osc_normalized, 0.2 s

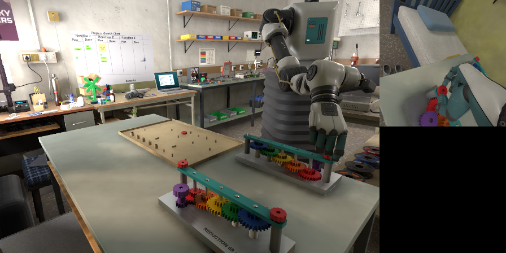R 652 -206 906, 0 -2 -100, 97 -25 0, 9, tips 16 30 107, 18 65 109, 6 45 71, -10 42 62, -21 40 56. Base. Camera 1184 -528 1160, -95 -4 -30, -4 100 -3

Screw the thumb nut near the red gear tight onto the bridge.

[0.002, 0.000, -0.002, 0.000, 0.000, 0.000, 0.84, -0.003, -0.039, 0.012, -0.008, 0.047, 0.010, 0.000, 0.000, 0.000, 0.000, 0.000, 0.000, 0.000, 0.000, 0.000, 0.000, 0.000, 0.000]
